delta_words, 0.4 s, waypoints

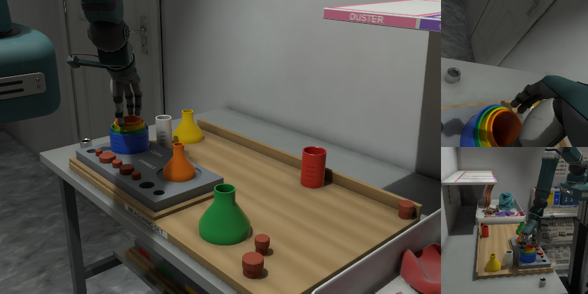R -218 347 1079, 0 100 -1, 16 1 99, 69, tips 15 5 125, 21 88 126, 4 89 126. Base. Camera 477, 0 37 93, 100 -1 0

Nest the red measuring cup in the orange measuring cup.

R left 1 up 26 close 1t500500500i500500500m500500500 B500500500
